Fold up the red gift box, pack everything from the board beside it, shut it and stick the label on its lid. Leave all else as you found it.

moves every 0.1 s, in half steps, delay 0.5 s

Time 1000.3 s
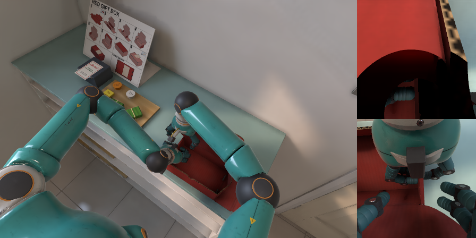C556 R513681347502600502417500555068t500454646i512541647m488536646e551621282 L513703348536575556417498555006t500514629i512491630m488492626e434640359

Rt500505500i500495500m500495500
Rt500505500i500495500m500495500
Rt500505500i500495500m500495500
Rt500505500i500495500m500495500
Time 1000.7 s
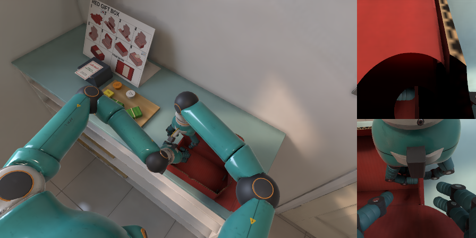C556 R513681347502600503416500555057t500459646i512535647m488531647e551621282 L512703348536575556417498555005t500514630i512491630m488492626e434640359

Rt500506500i500495500m500495500
Rt500506500i500495500m500495500
Rt500506500i500495500m500495500
Rt500506500i500495500m500495500
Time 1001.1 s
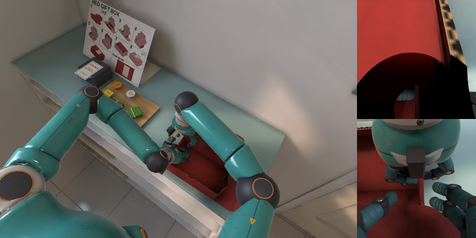C556 R513681347502600503417500555046t500465646i512529647m488525646e551621282 L512703348535575556417498555005t500514630i512491630m488492626e434640359

Rt500506500i500495500m500495500
Rt500506500i500495500m500495500
Rt500506500i500494500m500495500
Rt500506500i500494500m500495500
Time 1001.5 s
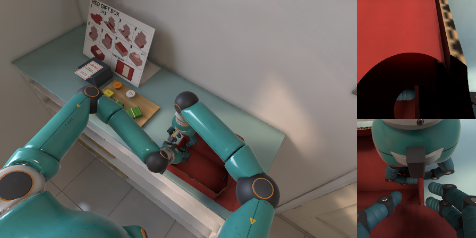C556 R513681347502600503417500555033t500471646i512524647m488519646e551621282 L512703348535575556417498555005t500514630i512491630m488492626e434640359

Rt500506500i500494500m500495500
Rt500506500i500494500m500495500
Rt500506500i500494500m500495500
Rt500506500i500494500m500495500
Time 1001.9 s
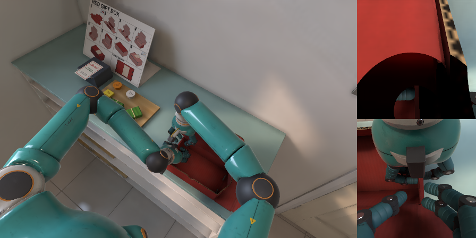C556 R513681347502600503417500555022t500478646i512519647m488514647e551621282 L512703348535575556417498555005t500514630i512491630m488492626e434640359

Rt500506500i500494500
Rt500506500
Rt500506497i500495498m500495498
Rt500515492i500488494m500489494
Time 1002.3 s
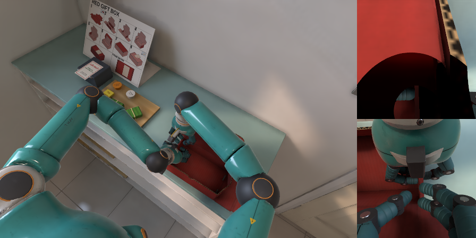C556 R513681347502600503416500555007t500486646i512511647m488508647e551621282 L512703348535575556417498555005t500514630i512491630m488492626e434640359

Rt500519489i500484492m500485492
Rt500528481i500477487m500478487
R497506503
R491516508
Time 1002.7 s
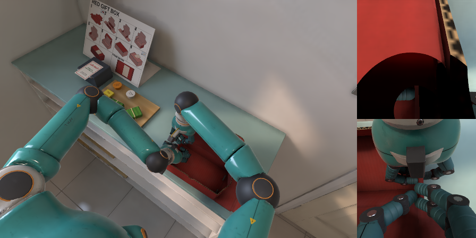C556 R513681347502600503417500555000t500493646i512505647m488504647e551621282 L512703348535575556417498555005t500514630i512491630m488492626e434640359

R489524509500498500500t500517489i500486492m500485492
R494526504m500486492
R501524503
R501520503t500516489i500487492m500486492
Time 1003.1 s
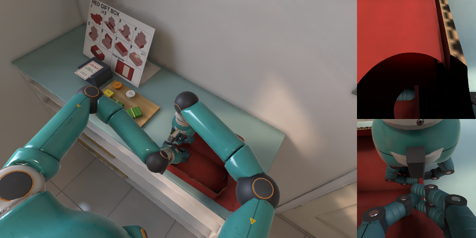C556 R513681347502600503417500555000t500499642i512500645m488500645e551621282 L512703348535575556417498555005t500514630i512491630m488492626e434640359

R499524502t500518488i500486492m500485491
R502530501t500520486i500484491m500483490
R502532501t500522485i500484491m500483490
R504530499
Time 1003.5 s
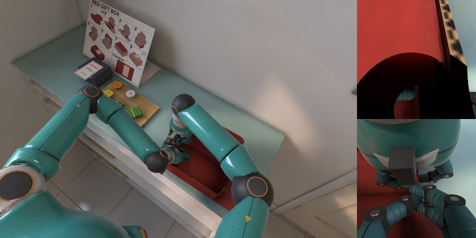C556 R512685348502600502416500554000t500500642i512499644m488499644e549623283 L512703348536575556417498555005t500514630i512491630m488492626e434640359

Rm500487493
Rt500518487i500490495
hold
R509528497t500502499i500502503m500501502
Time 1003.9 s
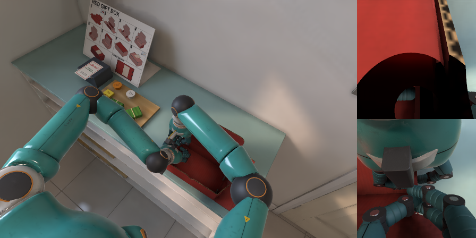C556 R511686348502600503416500554000t500501641i512495641m488496642e549624283 L512703348535575556417498555004t500514630i512493630m488493626e434640359

R515536494t500489507i500512508m500511507
R518542491t500489507
R515544492t500519488i500489495m500488494
Ri500488494m500487493
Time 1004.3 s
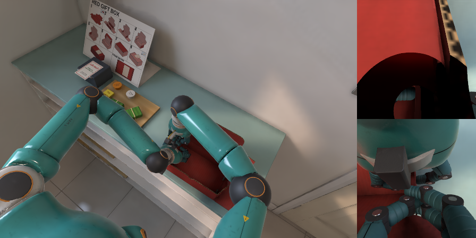C556 R511687349502600503416500554000t500506639i512492639m488493640e549625283 L512703348535575556417498555004t500514630i512493630m488493626e435640359

Rt500490506i500511507m500510506 L500510500
Rt500486507
Ri500514508
Rt500486508
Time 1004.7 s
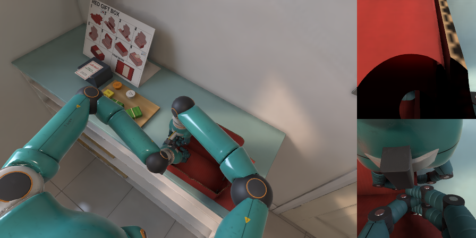C556 R511687348502600504416499554000t500504641i512494640m488495641e550625283 L512703348535574557417498555004t500514630i512492631m488492626e435640359

Lt500491497i500503499m500513490
Lt500499500i500501500m500503499
R504534499 Lm500501500
Lt500499500
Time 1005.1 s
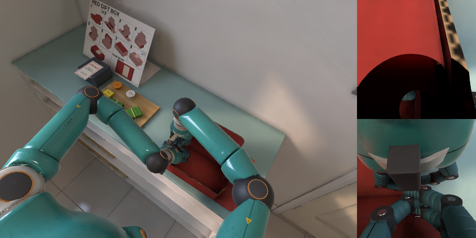C556 R512688348502600504416499554000t500508637i512491639m488492640e550626282 L512703348535574557417498555004t500514630i512492631m488493626e435640359

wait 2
R504528499
R504514499 Lt500497499
R503502499
R503490499
R501484498 Lt500496499i500502499
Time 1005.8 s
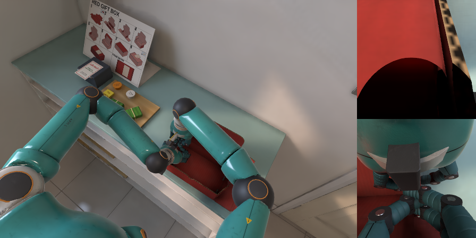C556 R512688348502600504416499554000t500508637i512491639m488491640e551626282 L512703348536575556417498555006t500515631i512492631m488493627e434640359

R500486500 Lm500502499
hold
Lt500495499
hold
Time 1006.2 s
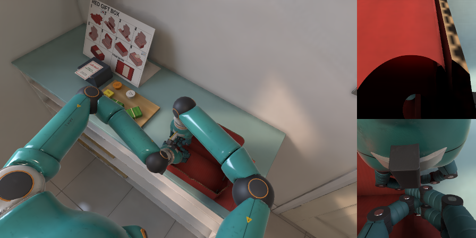C556 R512687348502600503416500554000t500506640i512493641m488494642e551625282 L512703348536575556417498555005t500515630i512492631m488493627e434640359

Lt500495498
R500504500 Li500503499
R500506500 Lt500495498
Lm500503498
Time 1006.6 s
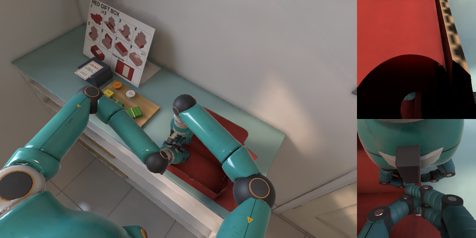C556 R512685347502600503416500554000t500505640i512493642m488494642e550624282 L512703348536575556417498555005t500515631i512492631m488493627e434640359

hold
Lt500494497
Li500504498
Lm500504498
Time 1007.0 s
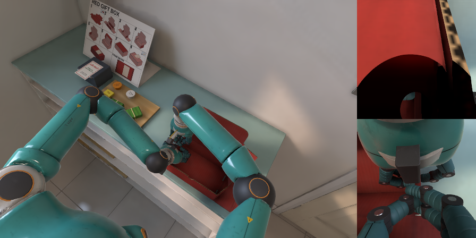C556 R512685347502600503416500554000t500505640i512493642m488494642e550624282 L512703348536575556417498555005t500514631i512492631m488492627e434640359

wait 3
R505486497e505486497 L499504502t500500498i500498498m500498498
R510474495500502500500e508478494 L499500502t500504499i500489499m500491501
R509478497 Lt500506499i500488498m500488502
L500500500t500506499i500488499m500488504
Lt500503499i500493499m500495503
Lt500501500i500495500m500499502
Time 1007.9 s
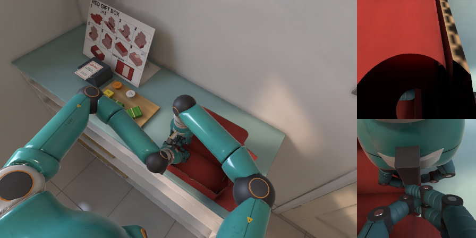C556 R512685347502600503416500554000t500505640i512493642m488494642e550624282 L512703348536575556417498555005t500514630i512492631m488492627e434640359

Li500498501
Li500500501
Li500502501
hold
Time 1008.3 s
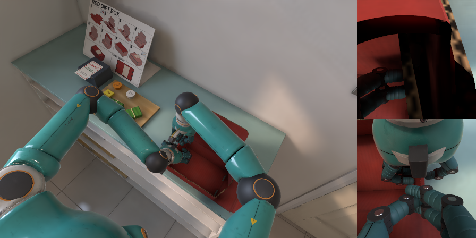C556 R514681347502600503416500555000t500505640i512493642m488494642e552621281 L512703348536574556417498555023t500520629i512479629m488480629e434640359

Li500503501
Li500503500
Li500504500
Li500503500
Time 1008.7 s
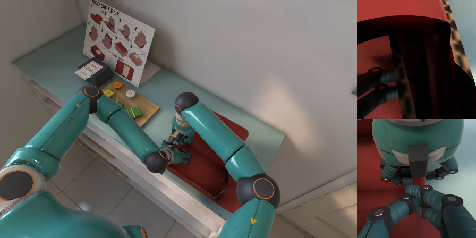C556 R514681347502600503417500555000t500505640i512493642m488494642e552621281 L512703348536574556417498556025t500521629i512476630m488480630e434640359

Li500503500
hold
hold
Li500502500
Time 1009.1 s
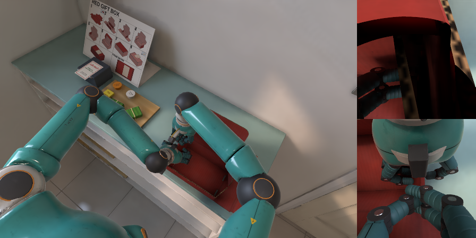C556 R514681347502600503417500555000t500505640i512493642m488494642e552621281 L513703348536574556417498556024t500521629i512478630m488481630e434640359

hold
hold
hold
hold
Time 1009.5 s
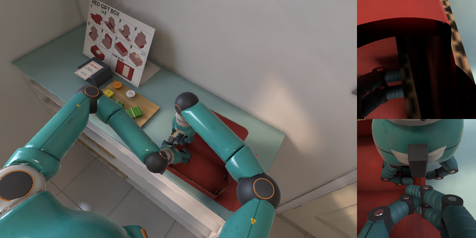C556 R514681347502600503417500555000t500505640i512493642m488494642e552621281 L512703348536574556417498556023t500521629i512480631m488481630e434640359

hold
hold
hold
hold
hold
hold
Li500501500
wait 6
Li500500499
hold
hold
hold
Li500501500
hold
hold
hold
hold
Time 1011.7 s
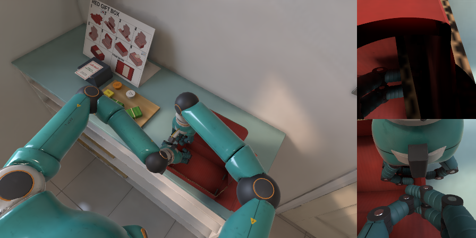C556 R514681347502600503417500555000t500505640i512493642m488494642e552621282 L512703348536574556417498556023t500521629i512480630m488481630e434640359

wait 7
Li500502500
hold
hold
Lt500496500i500501500m500504500
Lt500495500i500499500
Li500499500m500504500
Lt500502500m500504500
Lt500502500m500505501
Lt500497498i500503499m500502499
Lt500489494i500509496m500507496
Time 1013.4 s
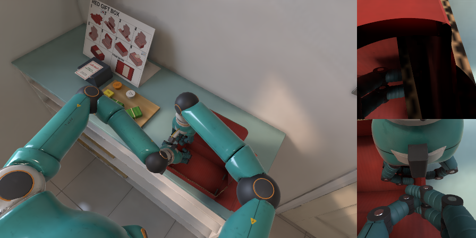C556 R514681347502600503417500555000t500505640i512493642m488494642e552621281 L512703348536574556417498556020t500519629i512481631m488482630e434640359

L499502502t500483490i500515493m500512492
Lt500483489i500514493m500514491
L500504500503500499500t500485491i500511495m500514492
L500506500t500486492i500509497m500514493
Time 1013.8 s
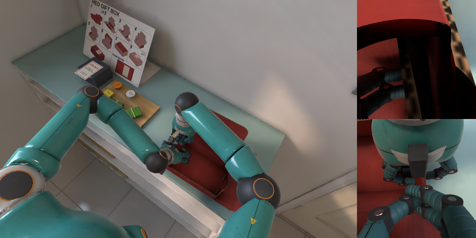C556 R514681347502600503417500555000t500505640i512493642m488494642e552621281 L512703348536574556417498556019t500519630i512480631m488486631e434640359

L500508500m500515492
Lt500485491i500510496m500516491
L500510500i500511495m500517490
R500500500 Lt500484490
